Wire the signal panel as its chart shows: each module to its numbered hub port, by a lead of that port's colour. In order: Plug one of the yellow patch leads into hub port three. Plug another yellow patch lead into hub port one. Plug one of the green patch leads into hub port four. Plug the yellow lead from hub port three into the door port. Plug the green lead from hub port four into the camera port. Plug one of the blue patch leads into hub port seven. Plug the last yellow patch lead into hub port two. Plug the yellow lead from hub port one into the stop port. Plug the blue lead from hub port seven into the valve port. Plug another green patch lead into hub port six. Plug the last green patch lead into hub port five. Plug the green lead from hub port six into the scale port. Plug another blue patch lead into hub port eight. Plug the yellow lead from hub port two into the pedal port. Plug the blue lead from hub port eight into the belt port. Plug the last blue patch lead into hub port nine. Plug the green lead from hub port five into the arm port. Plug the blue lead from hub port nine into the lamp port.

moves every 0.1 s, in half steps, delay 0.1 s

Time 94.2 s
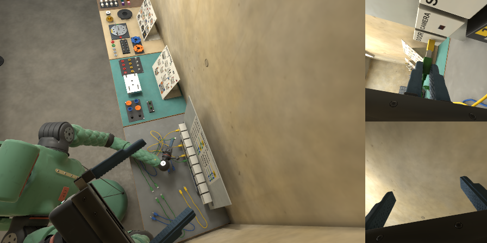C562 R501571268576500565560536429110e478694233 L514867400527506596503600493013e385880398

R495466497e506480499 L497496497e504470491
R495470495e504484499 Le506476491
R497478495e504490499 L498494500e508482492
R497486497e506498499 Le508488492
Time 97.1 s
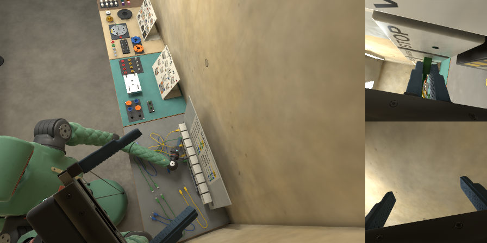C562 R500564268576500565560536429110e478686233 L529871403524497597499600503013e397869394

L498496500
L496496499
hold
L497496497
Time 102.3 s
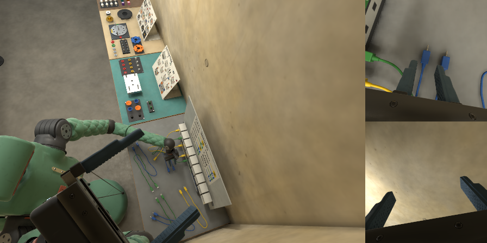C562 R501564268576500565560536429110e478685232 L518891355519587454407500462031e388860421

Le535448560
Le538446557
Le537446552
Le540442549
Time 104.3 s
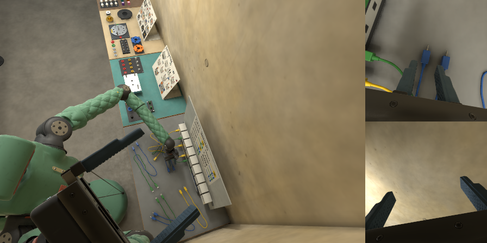C562 R501564268576500565560536429110e478685232 L518891355519586453407500462031e418802461

hold
L496498499
hold
hold
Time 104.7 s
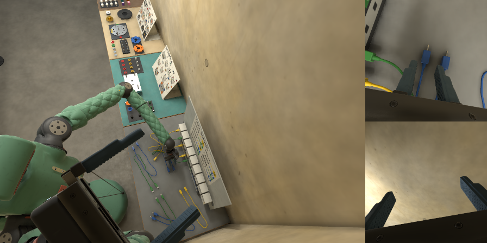C562 R501564268576500565560536429110e478685232 L518891355519586453407500462031e421797462

hold
L502508490
L506522483502500500500
L508534477
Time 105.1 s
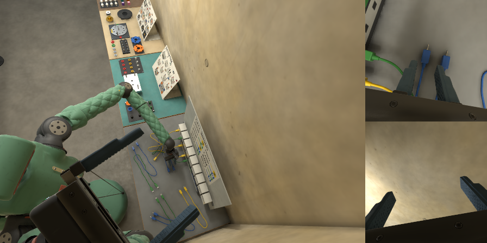C562 R500564268576500565560536429110e478685232 L518892355519586453407500462031e421798461

L510538476
L508534477500502500500
L506526483
L500512490
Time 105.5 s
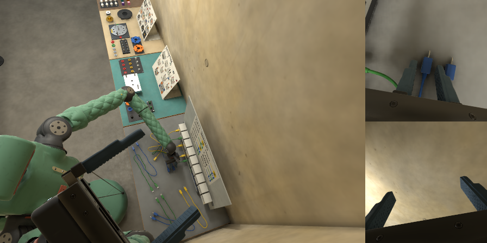C562 R501564268576500565560536429110e478685232 L520900351518587454407500463031e425803456

L499502496
hold
L499496498500500498469
hold
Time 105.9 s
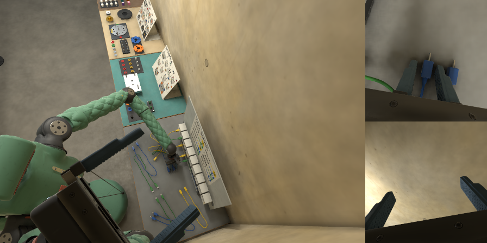C562 R500564268576500565560536429110e478685232 L521902350518587453407500463031e426804455

hold
hold
hold
hold
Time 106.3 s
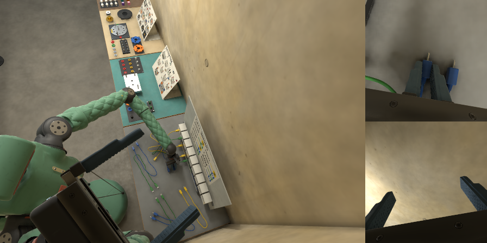C562 R501564268576500565560536429110e478685232 L521902349519587454407500463015e426804455

L496496499
L495486505
L493470511
L491450520502496500500
L490436522502492500500e492468523
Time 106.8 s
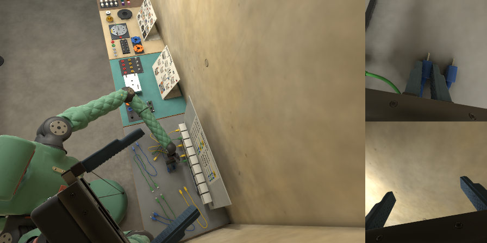C562 R501564268576500565560536429110e478685232 L521899351519587454407500463015e425803457

L494434515500482500500e493472519
L501440504500474500500e498482510
L503458497500476500500
L504474493500482500500
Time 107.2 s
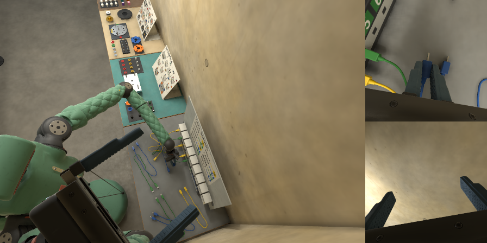C562 R500564268576500565560536429110e478685232 L520887354524587457412500452015e421796462

L503488495
L499494496500496500500
hold
hold
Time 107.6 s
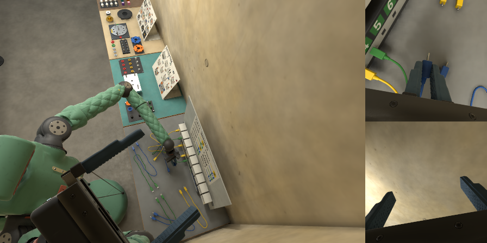C562 R501564268576500565560536429110e478685232 L521884354528587459417500445015e421796462

hold
hold
L497496497
L494496499
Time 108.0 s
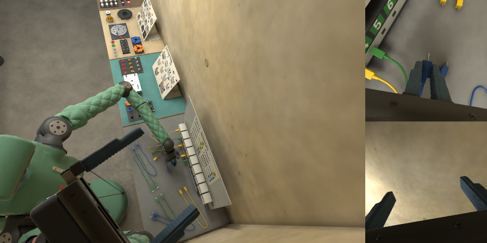C562 R500564268576500565560536429110e478685232 L520884354528587459417500445015e421796462

hold
hold
hold
L502496490500490500500
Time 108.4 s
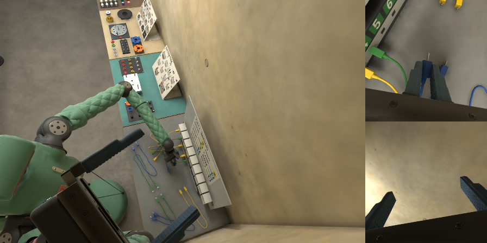C562 R501564268576500565560536429110e478685232 L520884354528587459417500445015e421796463

L509494482500480500500
L513492470500466500500
L519492464500454500500
L522492454500444498500
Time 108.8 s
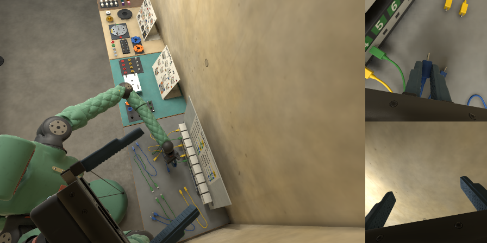C562 R500564268576500565560536429110e478685232 L522884351532587462425500434015e422799461

L521494449502440499500
L519494449502440499500e534560438
L518496451500440498500e535560432
L518496451500438498500e537562423
